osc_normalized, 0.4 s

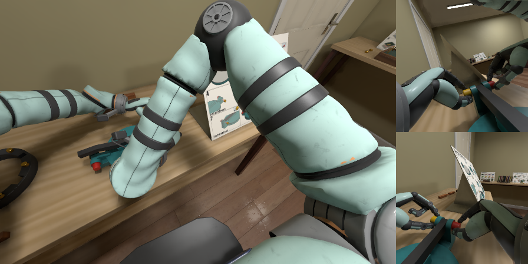R 444 -75 70, 74 -5 -67, 9 -98 17, 6, tips 12 26 104, 13 53 105, 5 38 52. L 514 -67 67, -49 -52 -69, -20 84 -50, 7, tips 13 -25 104, 15 -51 106, 5 -38 53. Base. Camera 156 -32 443, 54 -29 -79, -39 -92 7

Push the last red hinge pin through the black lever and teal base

[-0.147, -0.017, 0.307, 0.000, 0.000, -0.011, 0.53, 0.008, -0.062, 0.001, 0.000, 0.061, 0.001, 0.000, -0.007, 0.025, 0.151, 0.026, 0.298, 0.000, 0.000, 0.000, 0.68, 0.000, 0.041, 0.003, -0.001, -0.047, 0.000, 0.000, 0.003, 0.013, 0.000, 0.000, 0.000]
